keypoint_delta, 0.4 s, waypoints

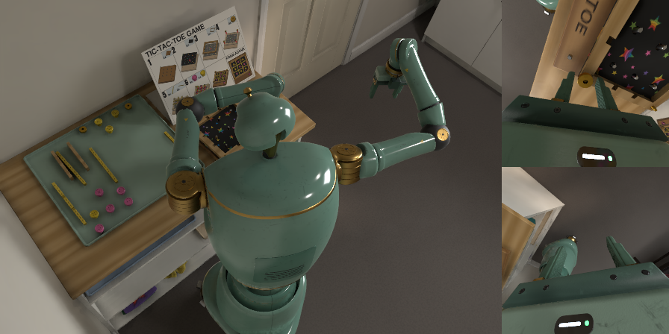R 538 1183 1056, 0 100 0, 100 0 6, 75. L 127 1325 1018, -2 100 0, -85 -2 53, 39. Base. Camera 1386, 5 85 53, 100 -5 0

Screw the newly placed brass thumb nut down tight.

R500500500 L498500501493501470511500527 B500500500
